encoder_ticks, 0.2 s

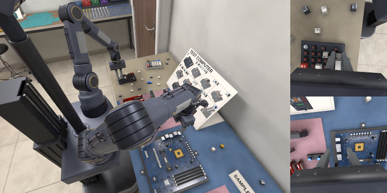R joints 11 26 25 98 -33 66 29, 461 -198 132, 0 0 -100, -2 -100 0, 47. L joints 51 9 9 123 -6 46 -129, 271 365 44, 0 -28 -96, -100 2 0, 18. Torso joints 505. Base. Camera 189 -512 770, 20 64 -74, 95 -32 -2
2173,2346,2328,3165,1669,2799,2374,47,2628,2150,2150,3446,1981,2569,578,18,505,0,0,2048

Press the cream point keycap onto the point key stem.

2173,2346,2328,3165,1669,2799,2374,47,2628,2155,2148,3448,1979,2561,579,16,505,0,0,2048
